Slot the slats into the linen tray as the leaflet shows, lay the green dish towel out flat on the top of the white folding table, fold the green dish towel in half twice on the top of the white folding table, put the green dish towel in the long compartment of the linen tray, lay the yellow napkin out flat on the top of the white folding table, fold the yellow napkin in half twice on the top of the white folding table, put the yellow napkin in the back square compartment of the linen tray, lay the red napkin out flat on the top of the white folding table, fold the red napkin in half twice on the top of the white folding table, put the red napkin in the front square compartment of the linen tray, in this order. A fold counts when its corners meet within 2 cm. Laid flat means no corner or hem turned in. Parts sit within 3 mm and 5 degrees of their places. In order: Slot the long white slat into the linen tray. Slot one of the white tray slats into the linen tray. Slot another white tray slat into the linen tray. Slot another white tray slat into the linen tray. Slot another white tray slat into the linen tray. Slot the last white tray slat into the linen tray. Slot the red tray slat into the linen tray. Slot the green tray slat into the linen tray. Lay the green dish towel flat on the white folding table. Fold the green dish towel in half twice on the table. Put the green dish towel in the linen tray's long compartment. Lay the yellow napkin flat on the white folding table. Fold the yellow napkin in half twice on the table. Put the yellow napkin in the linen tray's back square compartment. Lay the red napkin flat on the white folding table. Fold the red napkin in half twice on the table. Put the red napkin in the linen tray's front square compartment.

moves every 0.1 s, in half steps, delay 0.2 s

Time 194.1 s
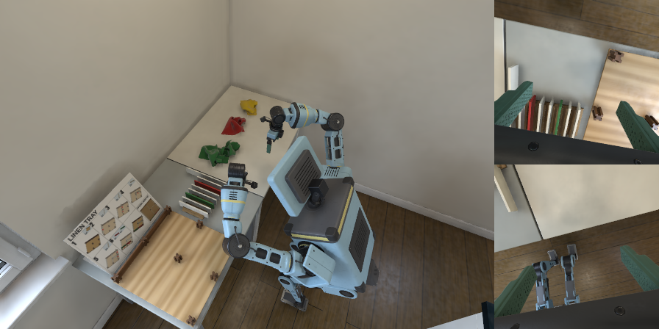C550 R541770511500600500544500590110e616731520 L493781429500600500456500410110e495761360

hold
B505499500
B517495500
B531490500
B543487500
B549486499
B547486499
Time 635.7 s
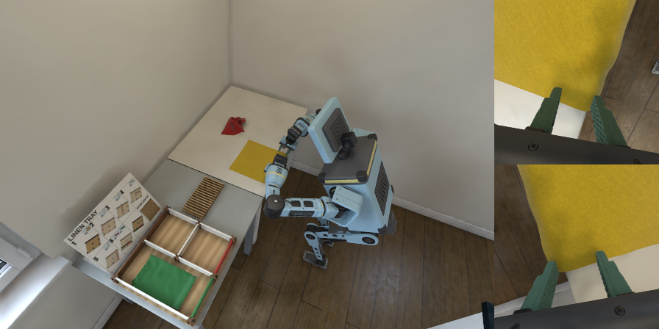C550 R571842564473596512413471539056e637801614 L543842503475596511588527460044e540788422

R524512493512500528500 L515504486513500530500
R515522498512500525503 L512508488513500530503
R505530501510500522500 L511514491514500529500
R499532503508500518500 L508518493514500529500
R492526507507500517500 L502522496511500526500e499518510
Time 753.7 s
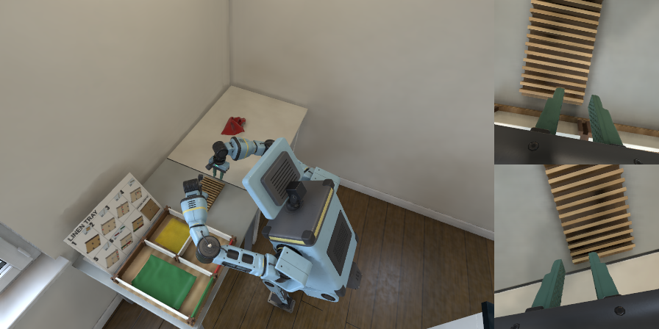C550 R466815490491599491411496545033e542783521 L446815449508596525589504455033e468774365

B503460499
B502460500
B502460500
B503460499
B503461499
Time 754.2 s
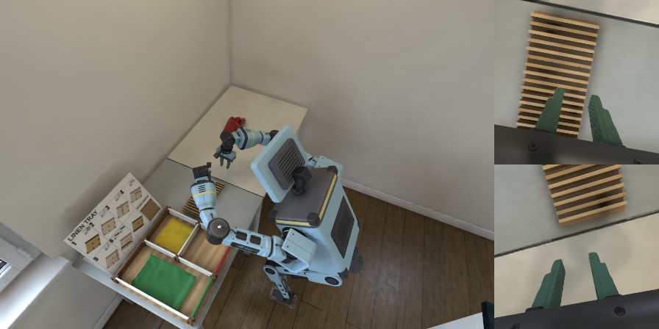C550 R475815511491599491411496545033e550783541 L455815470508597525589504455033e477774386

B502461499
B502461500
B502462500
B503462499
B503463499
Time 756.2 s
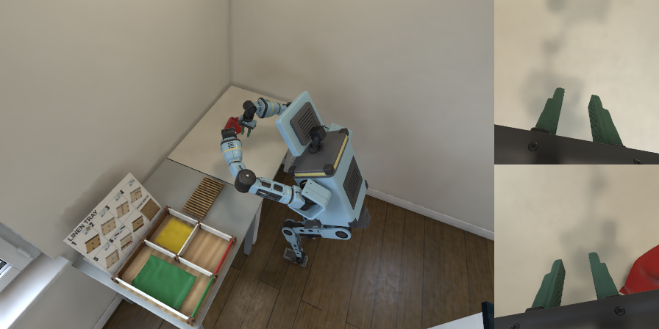C550 R504815579491599491411496545033e580783608 L484815538508597525589504454033e505774453

B501485499
B501487500
B501488500
B501490500
B501492500
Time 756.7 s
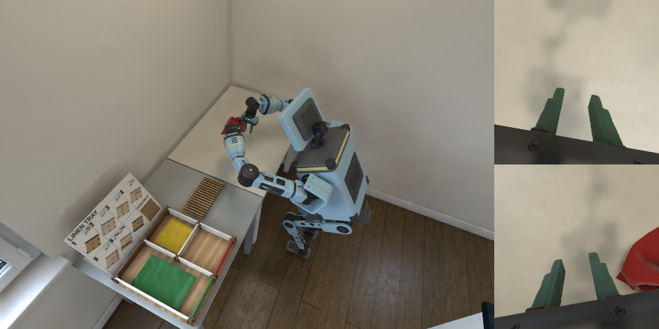C550 R508815587491599491411496545033e583783616 L488815546508597525589504454033e508774461

B500494500
hold
B500499500
hold
hold
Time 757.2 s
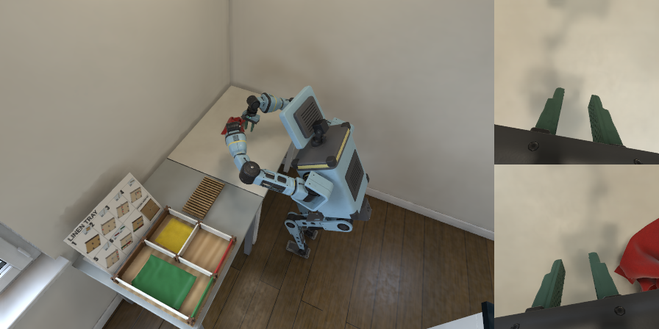C550 R509815590491599491411496545033e584783618 L489815549508597525589504454033e509774463

hold
hold
R507500517505498504500
R515502538508496509500
R523502556511492515500
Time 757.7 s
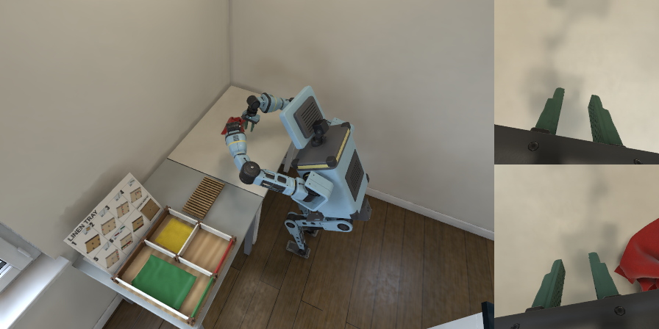C550 R509815592490599492411494545033e585783619 L489815549509596525589504454033e509774463

R527500565515490517500
R531498572517490520500
R532498574517490520500
R530498575516490519500e570504545
R526500573516490519500
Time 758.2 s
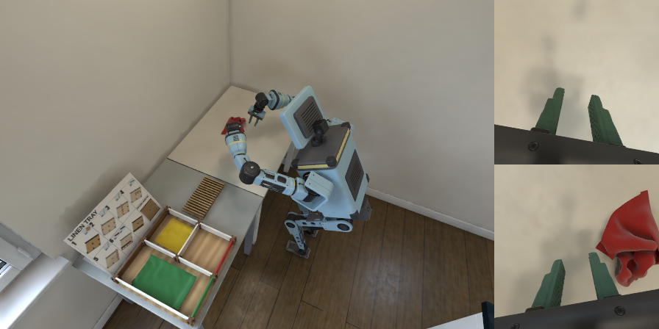C550 R517815610473596504410474535033e601786633 L489815549509596525589504454033e509774463

R520506574515490521500
R515512573513488522504
R508514569510486524500
R502516566506482526500
R495520563504482527500
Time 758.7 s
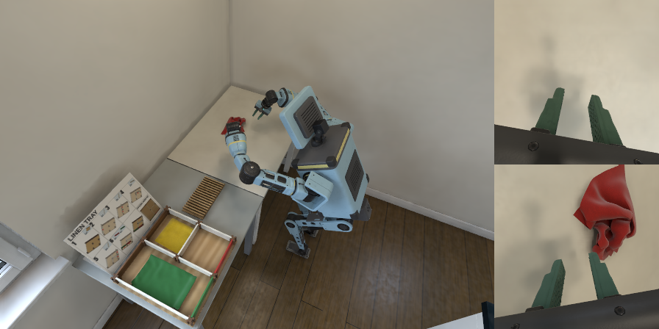C550 R521817630453587511415451520037e619791642 L489815549509596525589504454033e509774463

R492522562503484526500
R492524562503484526500e549520508
R493524560503484526500
R498520552503486521503
R500514539503490517500
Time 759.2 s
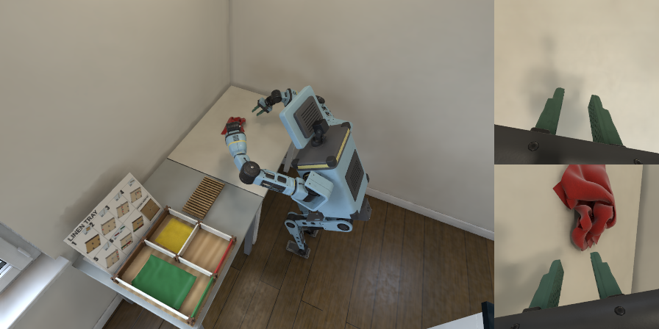C550 R519823647431572504428431505037e633798646 L489815549508596525589504454033e509773463

R499506522502496511496
hold
hold
hold
R500500500
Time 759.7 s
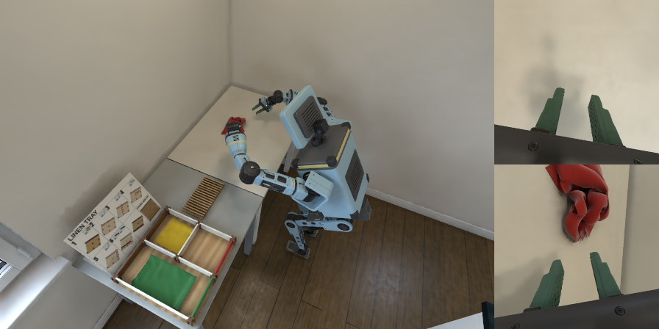C550 R519825653425567502433425501036e637800646 L489815549509596525589504454033e509773463

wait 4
R499500498
hold
R499500498
hold
hold
hold
R494502485498504489496
R487504470498508480490
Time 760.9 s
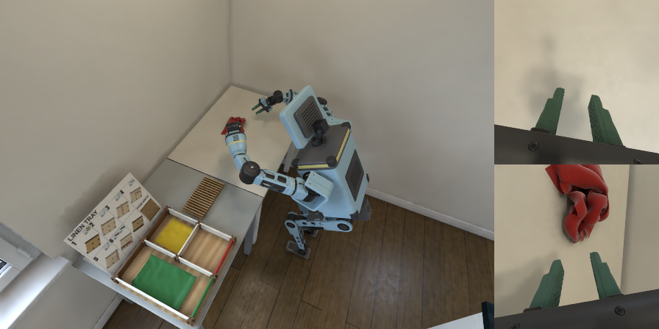C550 R519825653425567502433425501036e636800646 L489815549509596525589504454033e509773463

R481506460497512474500
R478508455495514471494
R474506452495516471500
R473506451496516470494
R476508451495514468500
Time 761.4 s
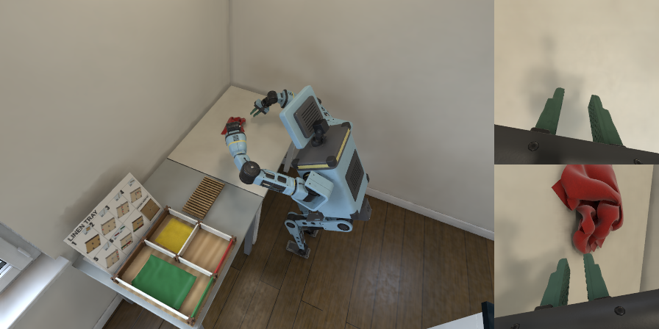C550 R514827642444582506418443512020e621797643 L489815549508597525589504454033e509773463

R477508453495514468496e422474465
R478514458494516469500
R477520460495516471500
R477528465493514472500
R477530469491512473497
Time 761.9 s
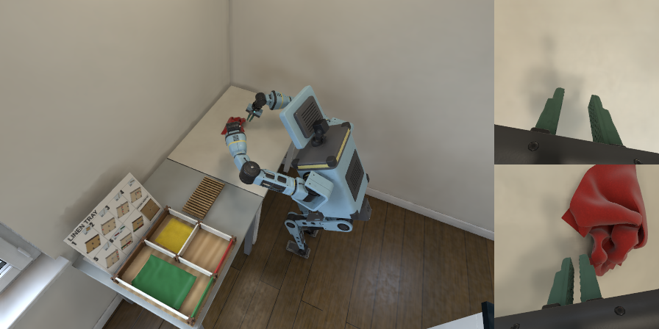C550 R508830629472596508408471527009e599792632 L489815549508597525589504454033e509773463

R478536471490512476500
R479538473491510477495
R485534479492510479500
R489528485494508482500
R493522492497504490500
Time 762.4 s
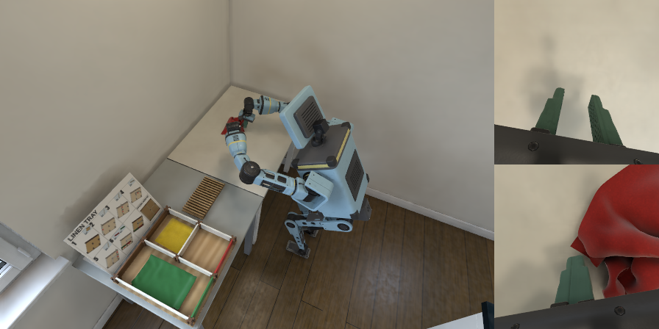C550 R502840621496600501408496539000e581792616 L489815549508597525589504454033e509773463

R496518498
R498518501
R500520500
R499520498
R498518501
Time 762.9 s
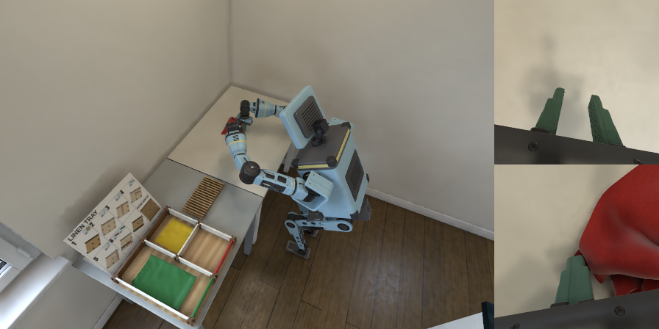C550 R501845620500600500409500541000e578795611 L489815549508596525589504454033e509773463

R498510501
hold
hold
R512508493
R526508485
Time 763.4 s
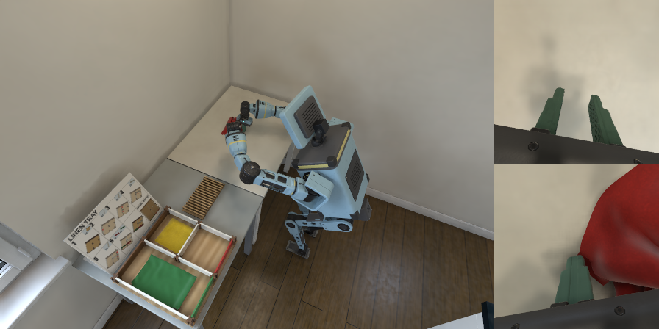C550 R501847620500600500409500541000e578795611 L489815549508596525589504454033e509773463

R535506480e535506544
R539506475
R537506472
R534506466
R532506456
